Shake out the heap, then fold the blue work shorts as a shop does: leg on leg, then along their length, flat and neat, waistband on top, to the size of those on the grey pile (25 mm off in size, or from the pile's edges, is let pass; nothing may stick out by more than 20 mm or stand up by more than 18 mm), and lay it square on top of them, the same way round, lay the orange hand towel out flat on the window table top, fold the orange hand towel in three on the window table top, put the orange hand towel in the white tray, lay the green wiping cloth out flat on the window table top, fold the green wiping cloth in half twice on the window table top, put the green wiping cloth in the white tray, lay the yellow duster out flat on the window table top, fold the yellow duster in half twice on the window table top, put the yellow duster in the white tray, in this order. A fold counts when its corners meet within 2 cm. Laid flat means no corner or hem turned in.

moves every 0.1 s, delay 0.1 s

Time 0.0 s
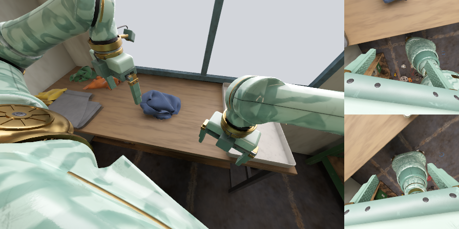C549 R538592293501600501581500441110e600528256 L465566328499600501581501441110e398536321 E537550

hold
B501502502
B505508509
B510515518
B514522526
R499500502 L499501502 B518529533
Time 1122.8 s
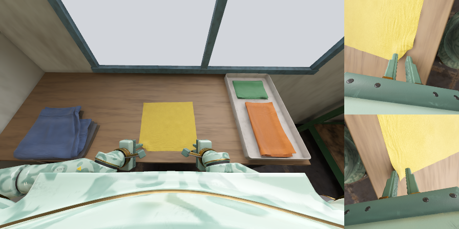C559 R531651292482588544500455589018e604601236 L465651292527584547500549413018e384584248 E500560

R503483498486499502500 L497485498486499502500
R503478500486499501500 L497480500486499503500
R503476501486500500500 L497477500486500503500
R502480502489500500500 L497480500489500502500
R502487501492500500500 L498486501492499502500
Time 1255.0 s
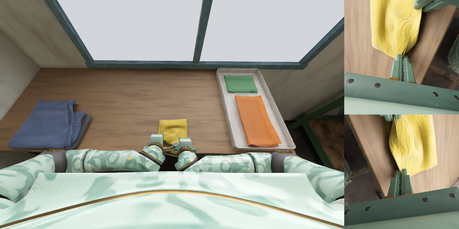C559 R516654301496579561499439579003e588601266 L488652303506581559500559419002e413599266 E500560

R501500500 L495500503507499501500
L496501502505499501500
R502500500500500499500 L496501502504499501500
L497500502
hold
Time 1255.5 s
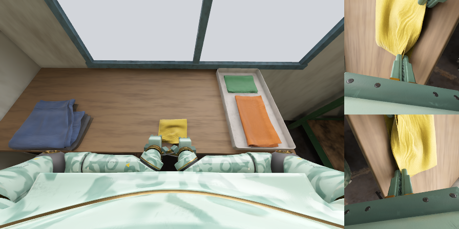C559 R516653301496579561499438579003e588601266 L487652304506574567500567426002e412600264 E500560

hold
hold
hold
R503499499 L498500501501499501514
L499500501501499501504
R502498500499501499506 L501500500500499501493
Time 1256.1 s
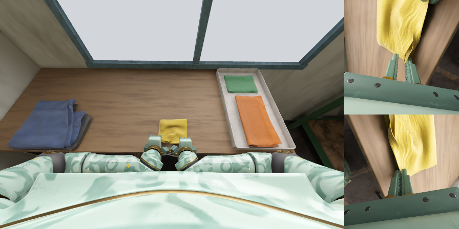C559 R516653301496579561499438579003e588601266 L486652305505573568500568427016e412600264 E500560

R501498500 L501499500
R500498500500500500510 L500499499500500500504
R499497500 L500498499
R499497500 L501498499500500500503
R500498499
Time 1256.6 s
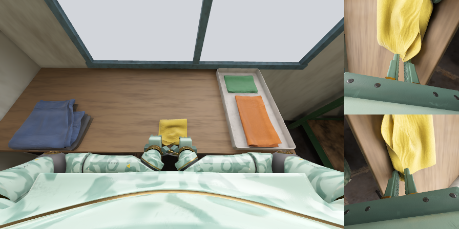C559 R516652301497579561499439579013e589601266 L487652305504573568500568427015e413600264 E500560

R500498499
hold
R500499500500500500505
hold
R500500500
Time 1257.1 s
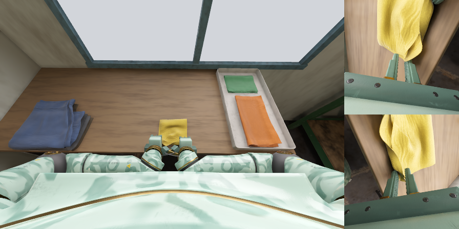C559 R516652300497579561499439579018e589601265 L487652304504573568500568427015e413600264 E500560

R500500500500500500496
hold
hold
hold
B496500500
B485500500
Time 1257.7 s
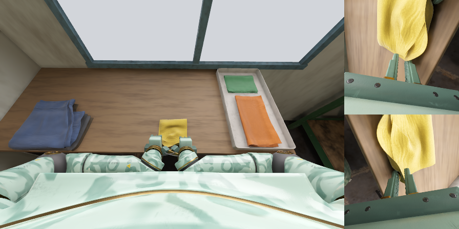C559 R516652300497579561499439579014e589601265 L487652304504573568500568427015e413600264 E500560

R500499498500500500504 B474500500
B471500499
B481500499
R500501502500500500497
hold
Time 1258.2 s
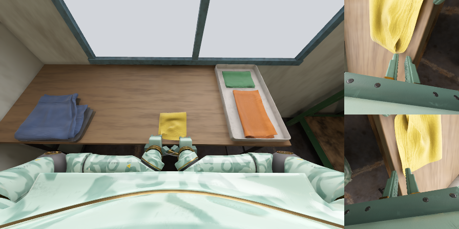C559 R516651301497579561499439579018e589602267 L487651305504573569500569427015e413600266 E500560

hold
hold
hold
hold
hold
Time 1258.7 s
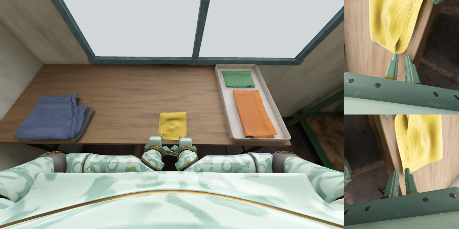C559 R516652301497579561499439579015e589601266 L487651305504573568500568427015e413600264 E500560

hold
R500499499500500500503 L500499499500500500503
R500497500498500500500 L500497499497500500500
R501493500496500501508 L500494499494500500508
R502488498492499501500 L500490498491500500500
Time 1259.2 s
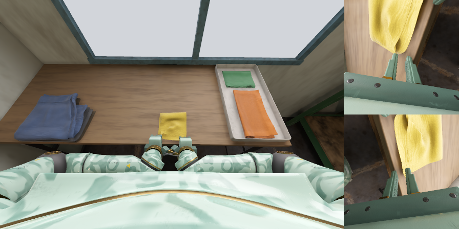C559 R516651300497580560499440580018e589601265 L487651304504574567500567426018e413600264 E500560

R502484498490499501507 L500486496488500499507
R501485500489499501500 L500486497486500499500
R501489503488500501507 L500488500485500500507
R501492507487500501500 L501491504485500500500
R501494510487499501507 L502494507485500499507
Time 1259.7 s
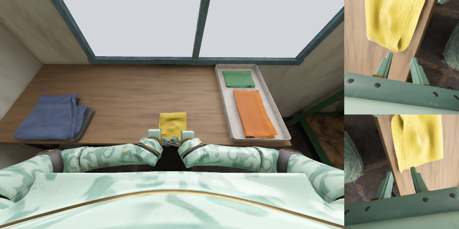C559 R517645300495589545499455589040e591600267 L487645303505587549501549413040e413599266 E500560

R501496511487499502500 L503495508485500499500e506493517
R501497510487500502503 L504495507486500499503
R501496508490500501500 L503496505489500499500
R500496505493500501500 L502498504493500500500
L501499502496500500500
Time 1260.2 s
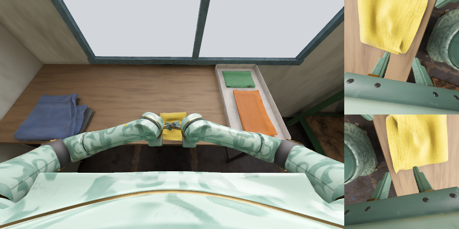C559 R518642305492597523499477597050e590596274 L488642306507596525501525403050e416596273 E500560

hold
hold
hold
R500501501503500500503 L501501501503500500503
R500503503506500500493 L503503504506500500493
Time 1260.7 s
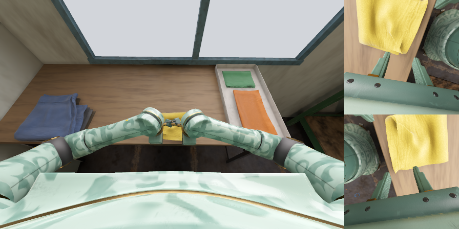C559 R518642306491598520499479598050e590596275 L488642307507597522501522402050e416596274 E500560

R500504505510500500500 L506504507511500500500
R500505506513500500497 L508505509513500500494
R500506506512500500500 L508506507512500500500
R500506504510500500500 L507507505510501500500
R501507502 L504507503
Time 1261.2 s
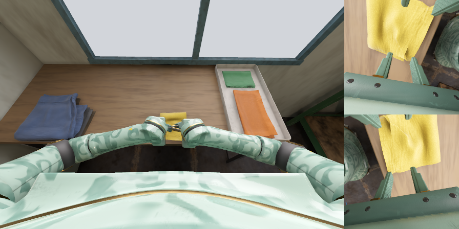C559 R517644309491592537499463593040e591597272 L491645311507592539501539408040e418598272 E500560

R501508501502499500500 L501507501502500500500
R500508501 L500508501
R500508501 L500509500
R500508500 L500508500
R500507500 L499507501
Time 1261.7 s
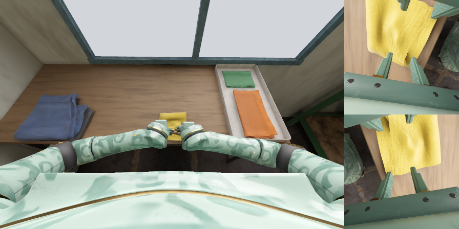C559 R518649310491590542498458591040e591598270 L493649312507590543501543410040e419599271 E500560

R500505500 L499505501
R499504500 L499503501
L499502500
hold
hold
